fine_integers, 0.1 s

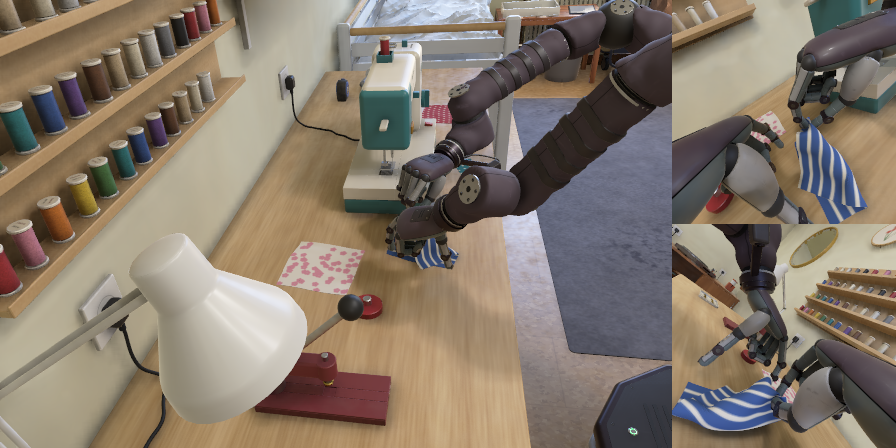R 747 -87 67, 38 41 -83, 47 69 56, 0, tips 15 36 139, 16 50 140, 7 37 65, -9 36 57, -23 35 52. L 724 -10 38, 4 -23 -97, -95 28 -11, 71, tips 15 18 140, 15 -101 141, 6 -35 80, -9 -32 70, -22 -32 63. Camera 677 841 674, 20 -81 -55, -98 -19 -8
74667,-8667,6722,8513,26530,7778,0,1517,3590,13894,1602,5046,13990,716,3708,6543,-887,3638,5733,-2332,3538,5198,72445,-1036,3834,17946,-24280,3300,7080,1491,1751,13989,1517,-10127,14096,622,-3532,7981,-869,-3239,6999,-2233,-3179,6268

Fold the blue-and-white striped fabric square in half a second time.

74637,-8651,6592,8512,26526,7762,0,1603,4587,13589,1717,4055,13581,713,3687,6583,-885,3612,5769,-2324,3510,5227,73082,-656,4140,18449,-24139,3604,7107,1497,1774,14011,1522,-10158,14093,623,-3541,8013,-871,-3241,7027,-2233,-3181,6293
